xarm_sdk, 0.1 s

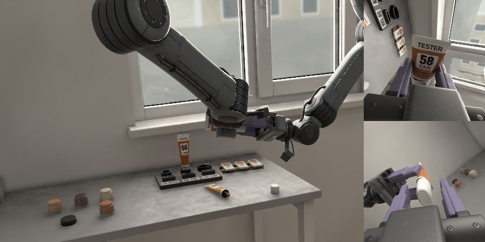R 171 11 972, 38 90 23, 83 -22 -51, 55. L 180 53 984, 72 -61 -33, 16 -31 94, 43. Base. Camera -583 739 1211, 80 -56 -20, -59 -81 -8
right.set_servo_cartesian([170.9, 11.1, 971.9, -66.1, -55.7, -43.0])
right.set_gripper_position(495)
left.set_servo_cartesian([179.5, 53.5, 984.0, 109.5, -7.3, 47.1])
left.set_gripper_position(393)
base.move(0.0, 0.0, 0.0)

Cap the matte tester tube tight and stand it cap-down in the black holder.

right.set_servo_cartesian([171.2, 11.1, 971.9, -60.3, -62.9, -49.5])
right.set_gripper_position(133)
left.set_servo_cartesian([179.5, 53.8, 984.0, 109.5, -7.3, 47.1])
left.set_gripper_position(303)
base.move(0.0, 0.2, 0.0)
